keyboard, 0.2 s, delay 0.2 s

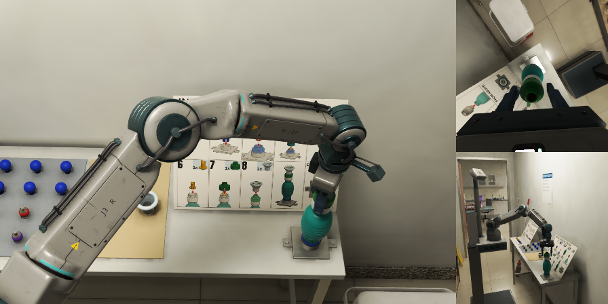R 247 977 679, 2 100 0, -45 1 -89, 61. Camera 1188, 3 77 63, 100 -4 0

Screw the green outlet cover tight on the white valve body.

> x40
